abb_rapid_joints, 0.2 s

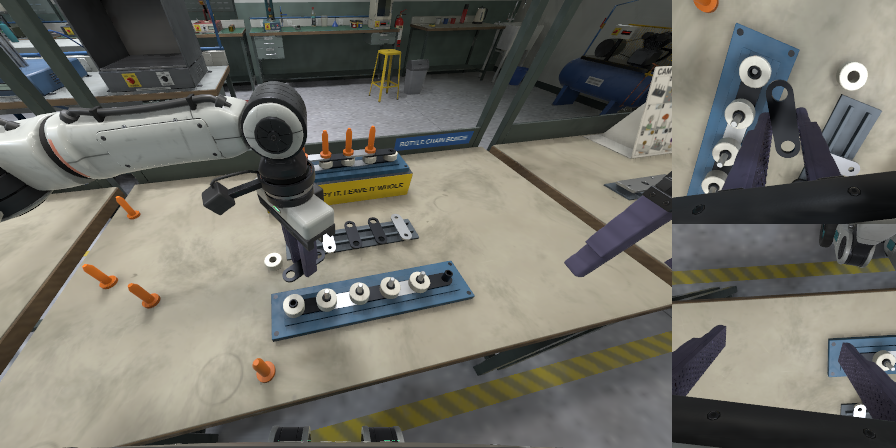R joints 110 84 -80 120 -72 115 -140, 315 -389 198, 0 0 -100, 0 100 0, 128. L joints 94 26 -85 109 96 -95 36, 388 61 95, 0 0 -100, 74 67 0, 28. Torso joints 328. Base. Camera 150 0 448, 69 0 -72, 0 -100 0
T_ROB_R: MoveAbsJ [110.4,84.1,-79.7,119.8,-71.7,115.1,-140.1], vmax, fine, tool0;
T_ROB_R: g_MoveTo 128.0;
T_ROB_L: MoveAbsJ [94.1,25.5,-85.1,109.4,95.6,-94.8,36.3], vmax, fine, tool0;
T_ROB_L: g_MoveTo 28.2;
Set_torso [328.2];
Set_base [0.0,0.0,0.0];

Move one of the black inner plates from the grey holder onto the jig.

T_ROB_R: MoveAbsJ [110.4,84.2,-79.6,119.8,-71.7,115.1,-140.1], vmax, fine, tool0;
T_ROB_L: MoveAbsJ [93.9,25.1,-84.2,111.7,96.4,-95.4,30.1], vmax, fine, tool0;
T_ROB_L: g_MoveTo 17.1;
Set_base [0.0,0.1,0.0];
